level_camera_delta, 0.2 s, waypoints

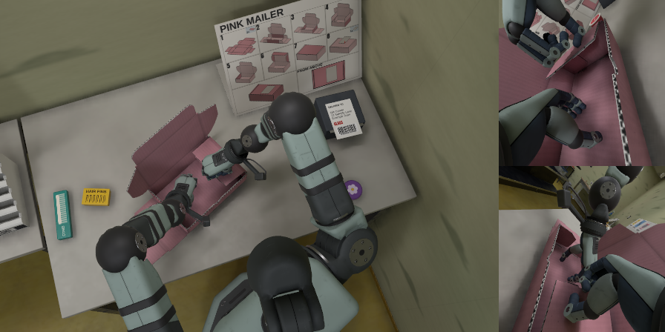R -93 1262 404, -12 99 -3, -95 -12 -29, 4, tips 13 15 90, 16 26 70, 5 37 62, -9 33 56. L -163 1328 371, 0 100 1, -14 1 -99, 46, tips 14 -10 105, 17 -69 105, 4 -69 106, -10 -69 102. Base. Camera 2143, 0 95 33, 100 0 0

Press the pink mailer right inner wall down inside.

R500513500500495500499t500501500i500500500m500500500r500500500 L501513496499500500498t501498500i500501500m500499501r500500500
